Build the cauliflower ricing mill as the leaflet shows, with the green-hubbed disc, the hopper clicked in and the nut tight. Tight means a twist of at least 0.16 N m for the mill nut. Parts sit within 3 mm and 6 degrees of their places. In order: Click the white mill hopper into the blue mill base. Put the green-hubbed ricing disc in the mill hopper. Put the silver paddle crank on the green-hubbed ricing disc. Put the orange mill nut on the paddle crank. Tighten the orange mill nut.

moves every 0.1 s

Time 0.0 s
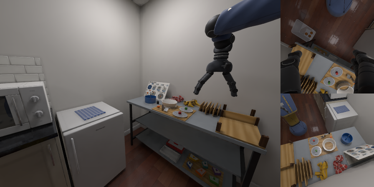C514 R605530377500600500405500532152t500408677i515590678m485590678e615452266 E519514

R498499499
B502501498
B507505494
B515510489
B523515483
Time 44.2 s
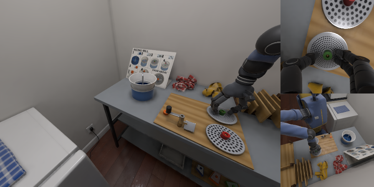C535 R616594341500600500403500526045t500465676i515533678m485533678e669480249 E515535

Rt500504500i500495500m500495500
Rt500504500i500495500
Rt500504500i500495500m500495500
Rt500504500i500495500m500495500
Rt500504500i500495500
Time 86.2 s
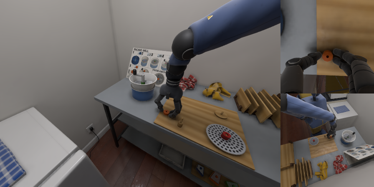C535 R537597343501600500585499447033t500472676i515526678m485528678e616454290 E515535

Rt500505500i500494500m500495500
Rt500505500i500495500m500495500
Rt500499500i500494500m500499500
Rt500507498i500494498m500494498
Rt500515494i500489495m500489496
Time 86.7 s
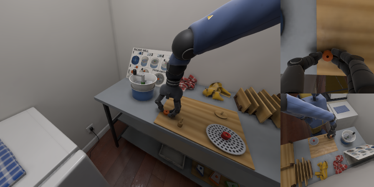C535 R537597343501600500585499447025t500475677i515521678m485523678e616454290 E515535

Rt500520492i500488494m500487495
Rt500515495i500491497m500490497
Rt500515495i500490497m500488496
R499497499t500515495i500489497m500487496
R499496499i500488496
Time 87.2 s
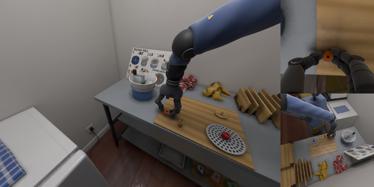C535 R537597343501600500585499447023t500477676i515521678m485523678e616453290 E515535

R499493500t500516494
R499491500m500486496
R499488500t500517494i500488496
R499486499i500487496
R499485499t500517493m500485495e500493491
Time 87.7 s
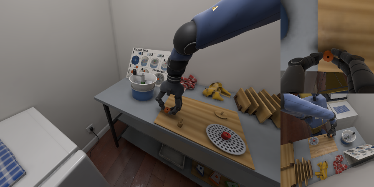C535 R537592343501600500585500447023t500477676i515521678m485524678e617452287 E515535

R498485499t500518493
R498488499i500486495m500484494
hold
R499498499t500519493m500483494
hold
Rt500520492i500485494
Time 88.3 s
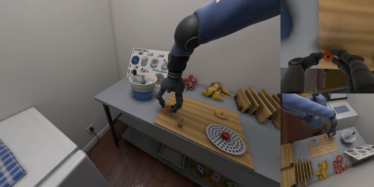C535 R537588343501600500585500447022t500477676i515521678m485524678e616449284 E515535

R499494500500498500500
R499486500500495500500
R498479500500492500500
R497475501500491500500
R496473502500490500500e495489486
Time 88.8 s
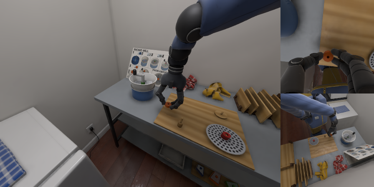C535 R536581344500600500590500456022t500477676i515520678m485523678e616447280 E515535

R495473503499488500500
R493472504500487500500
R493471506500486500500
R492472507500485500500e498498498
R490475508500484500500e499502504
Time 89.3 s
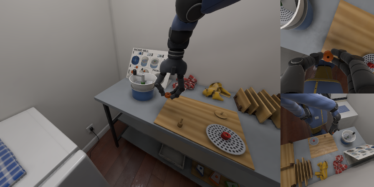C535 R534566346500600500598500479022t500477676i515520677m485523678e613442274 E515535

R489479512500483500500
R487479516500482499500
R485480519500481499500
R483481522500481500500
R483483525500481500500
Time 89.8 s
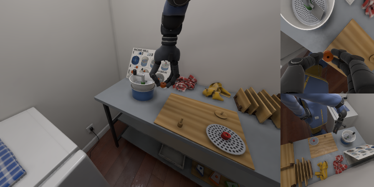C535 R527556355500600500599500512022t500477676i515520677m485523678e604439276 E515535

R482485529500481500500
R480487530500481500500
R479490529501481500500
R481493527501481500500
R482496527501482500500e470499512
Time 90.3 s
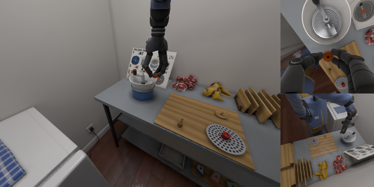C535 R518550371500600499589500546022t500477676i515520677m485523678e588436282 E515535

R483498526501483500500
R483500525501484500500
R483500524501485500500
R484500523501486500500
R485500522501487500500
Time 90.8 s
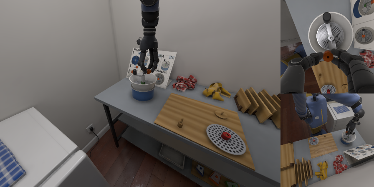C535 R510550384501600500572500569022t500477676i515520677m485523678e573437288 E515535

R486500522500488500500
R487499520500489500500
R487499517501490500500
R491499511501493500500i500486496m500482494
R495499505
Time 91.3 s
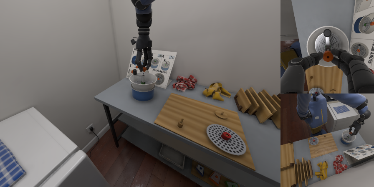C535 R504551394501600499558500582022t500477676i515520677m485523678e562439293 E515535

hold
hold
hold
R498501499
R497503499500500499500
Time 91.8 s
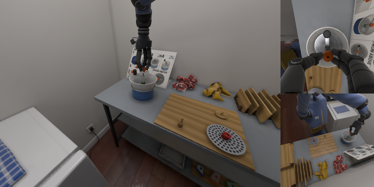C535 R504551394501600500558500582022t500477676i515520678m485523678e562440294 E515535

R497505500
R498505500499500499500
R499505500
R498505499
hold
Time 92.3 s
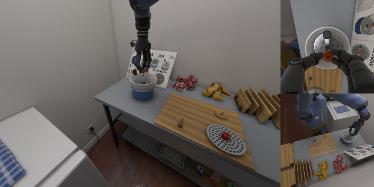C535 R503554394502600499558500582022t500477676i515520678m485523678e560441295 E515535

R499500499
hold
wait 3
R499499498
hold
hold
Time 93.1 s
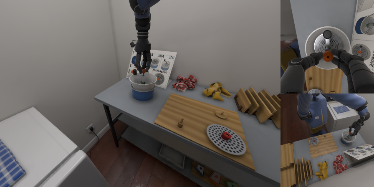C535 R503554394502600499558500582022t500477676i515520678m485523678e561441295 E515535

R498500499
hold
R499501498
hold
R499500499
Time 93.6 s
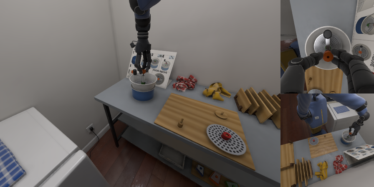C535 R503555394502600499558500582022t500477676i515520678m485524678e561441295 E515535

R499500499
hold
hold
hold
R499500499
hold
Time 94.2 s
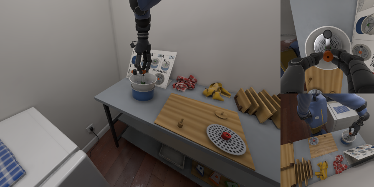C535 R504555394502600499558500582022t500477676i515520678m485524678e561441295 E515535

R499501499
R499501499
hold
hold
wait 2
R499500499
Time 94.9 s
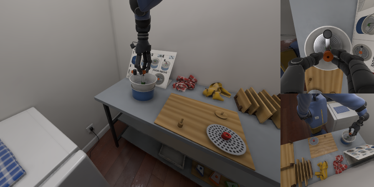C535 R504556394502600499558500582022t500477676i515520678m485524678e561441296 E515535

R498501499
R498501499
hold
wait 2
R498500499
R498501499
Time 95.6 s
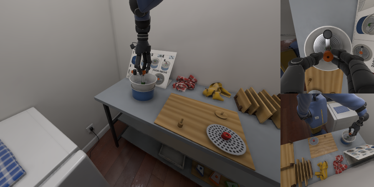C535 R503557394502600499558500582022t500477676i515520678m485524678e561441296 E515535

R498501499
R499501499
hold
hold
hold
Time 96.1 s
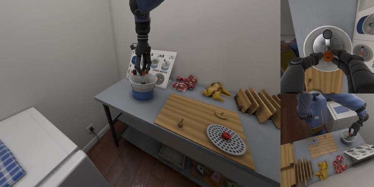C535 R503558394502600499558500582022t500477676i515520678m485524678e562442296 E515535

R498499499
R498500499
R498501499
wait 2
R499501499500519500500
R499501500500538500500
R499501501499547500500
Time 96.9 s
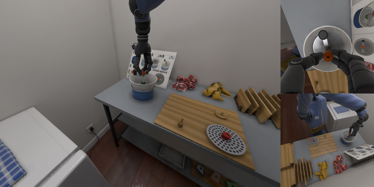C535 R503558394502600499577499564022t500478676i515520678m485524678e564444299 E515535

R499501500499549500500
R500501500500549500500
R500501500500548500500
R500501500500548500500
R500501499499549500500
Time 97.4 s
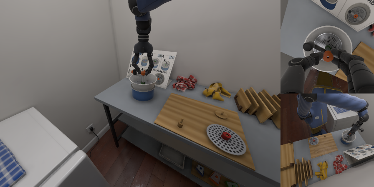C535 R504558395500600498598499483022t500478676i515520678m485524678e573451307 E515535

R500502499499549500500
R500502499500548500500
R500502499500548500500
R500502499500545500500e513516513
R500502499500529500500
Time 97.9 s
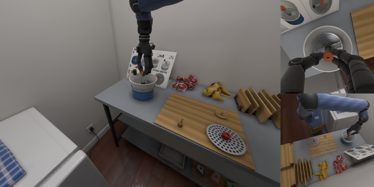C535 R504558396499600499551500414022t500477676i515520678m485524678e581459314 E515535

R499501498
hold
hold
R499501499500520500500
R500501499500539500500
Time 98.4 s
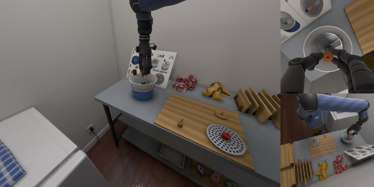C535 R505558395499600499534500406022t500477676i515520678m485523678e582461315 E515535

R500502498500548500500
R499502498500548500500e510516510
R499502498500547500500e504506503
R498502498500545500500e501501501
R498502499500544500500e501504503
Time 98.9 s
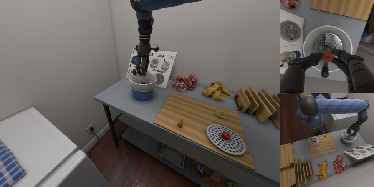C535 R505558395498600501452500412022t500477676i515519678m485523678e586465317 E515535

R498502499500544500500e499500500
R498502499500545500500
R498501499500544500500e499502502
R498501499500536500500e497496498
R498501500500519500500
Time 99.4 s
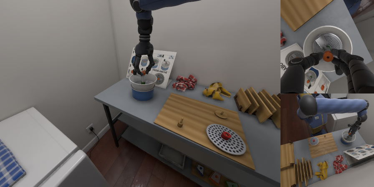C535 R505558394499600502407499464022t500477676i515519678m485523678e585464317 E515535

hold
R499501500500501500500
hold
hold
R498502500500517500500e491489492
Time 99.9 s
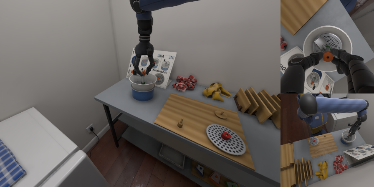C535 R505559394499600502403499476022t500477676i515519678m485523678e585464316 E515535

R498502500500535500500e484479484
R498501499500543499500e487485489
R498502499500544499500e493494496
R499502499500543500500e498500500
R499502499501543500500e500503503
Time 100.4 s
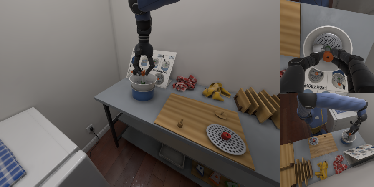C535 R505558394500600502413500550021t500477676i515519678m485523678e580457311 E515535

R498502499500543500500e497501502
R498502499500544500500e496502503
R498502499500543500500e494500501
R498502500500543500500
R499502500500544500500e501510510
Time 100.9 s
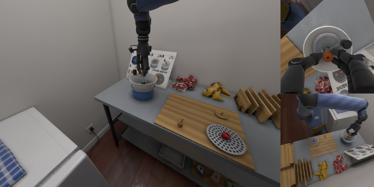C535 R504558394502600501466499594021t500477676i515519678m485523678e579457312 E515535

R499502500499540500500t500519493i500488495m500481493e500508508
R499502499499526500500
R500502499
R500502499500502499500
hold
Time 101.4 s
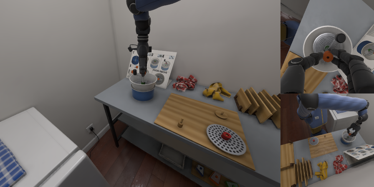C535 R504559394502600500504499600021t500477676i515519677m485523678e579458313 E515535

hold
Rt500515495i500491497m500486495
R500501499t500505499i500497499m500495499
R500499499t500499500i500501500m500501500
R500498499500497500500t500498500i500502500m500502500
R500498499500481500500t500497500i500503500m500503500e497494494
R501498499500463500500t500496500i500504500m500504500
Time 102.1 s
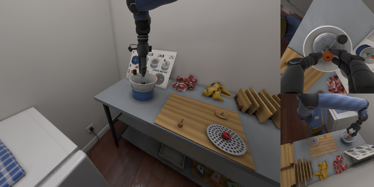C535 R504558394502600501486500599028t500473677i515522678m485526678e578457312 E515535

R500498498500453500500t500493500i500510500m500505500e492486488
R500499498500452500500i500508500
R500499500500451500500t500497500
R501499500500451500500i500502500e492488488
R500499500500452500500
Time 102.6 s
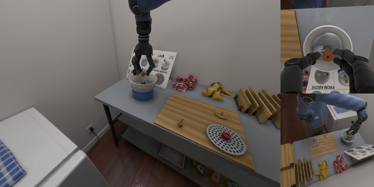C535 R505558394501600501419500559040t500468677i515531678m485530678e574450305 E515535

R499498500501452500500e490488487
R499498500500452500500
R500498500500452500500e489489488
R500499501500452501500
R500499500500452501500e487490489
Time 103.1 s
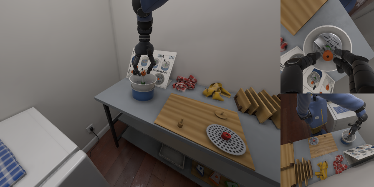C535 R505558395499600501406499466040t500468677i515531678m485531678e568443298 E515535

R499498500501452500500
R498498500501452500500
R498498501500452500500
R499499501500452500500e481494492
R499499501500452500500
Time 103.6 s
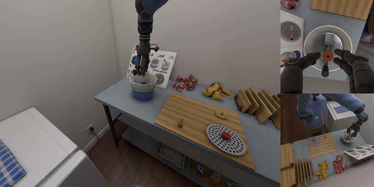C535 R505558395498600500466499406040t500468677i515531678m485531678e559438292 E515535

R498499500500452500500
R498499500500452501500e480496493
R498499500501452501500
R498498500501452500500
R498498499500453500500
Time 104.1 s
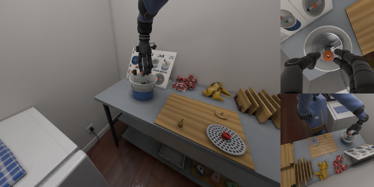C535 R504558396499600499551499414040t500468677i515531678m485531678e547435286 E515535

R498499499500452500500e489501500
R498499499500452501500e497502502
R498499498500452501500e499502503
R498499498500452500500e498502503
R498499498500452500500e498502503
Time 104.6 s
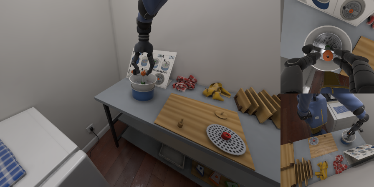C535 R504558395500600498599500485040t500468677i515531678m485531678e544435285 E515535

R498499498500451500500e497502502
R498499498500452500500e497501502
R498499498500452500500e497501502
R499499498500452500500e498501501
R499500498501455500500e499501501
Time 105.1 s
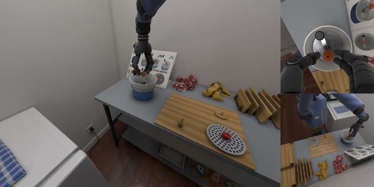C535 R504558394501600498575500566040t500468677i515531678m485531678e542435285 E515535

R499501499501471500500e502502503
R499502499
hold
Re503503505
hold
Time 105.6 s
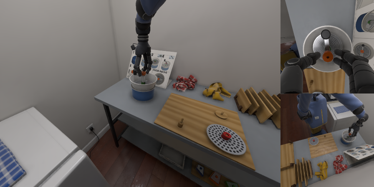C535 R504558394502600499562500578040t500468677i515531678m485531678e543435285 E515535

hold
Rt500504500i500496500m500496500
Rt500505500i500495500m500495500
Rt500505500m500495500
Rt500505500i500495500m500495500
Rt500505500i500495500m500495500
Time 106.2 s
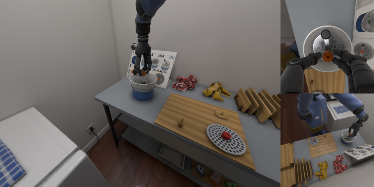C535 R504558394502600499562500578030t500474677i515526678m485526678e543435285 E515535

Rt500505500m500495500
Rt500499500i500495500m500500499
Rt500499499i500495500m500500499
Rt500509497i500495498m500493498
Rt500517494i500491496m500487496
Rt500517494i500491496m500486496
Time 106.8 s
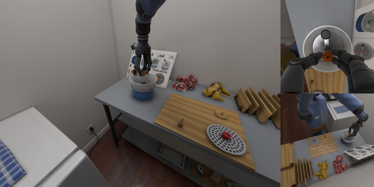C535 R504558394502600499562500578024t500476676i515521678m485524678e543435285 E515535

R499499499500503500500i500490497
R499499500500519500500t500515495e522507516
R499498500500537500500e542514528
R499498501500546500500t500515495m500485496e550522536
R499498500500549500500t500517493i500488495m500484495
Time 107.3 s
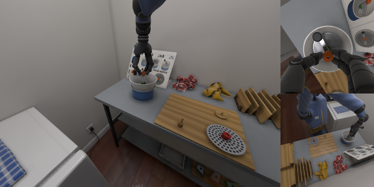C535 R503559395501600499590500544023t500477676i515521678m485524678e558440294 E515535

R499499500499548500500t500520492i500487495m500482494e526519524
R498499500499548499500i500486495
R499499500500548499500
R499499499500547500500t500520492
R499498499500548500500
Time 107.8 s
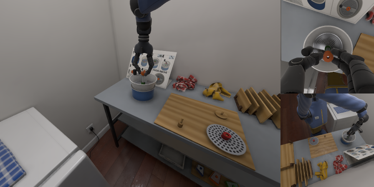C535 R504559395499600498591500459022t500478676i515520677m485524678e570448303 E515535

R499498499500547500500
R499498499500548500500
R499498499500545500500
R499498499500529500500
hold
